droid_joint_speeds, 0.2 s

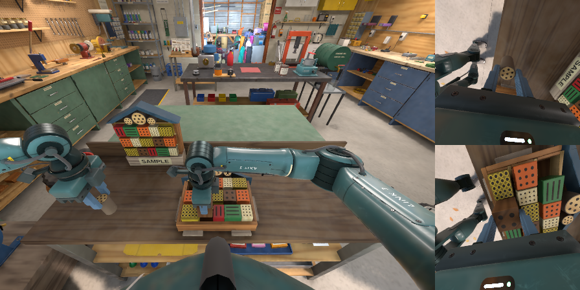R joints 71 9 -86 100 -110 93 -1, 373 41 133, 3 0 -100, 100 0 3, 47. L joints 88 80 -93 124 -94 85 -43, 352 336 190, 1 0 -100, 100 4 1, 33. Torso joints 471. Base. Head 0 40. Camera 115 0 588, 77 0 -64, 0 -100 0

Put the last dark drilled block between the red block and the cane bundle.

[-0.03, 0.00, -0.06, 0.03, -0.10, -0.04, 0.04, 0.66, 0.00, 0.00, 0.00, 0.00, 0.00, 0.00, 0.00, 1.00, 0.000, 0.000, 0.000, 0.00, 0.00, 0.00]
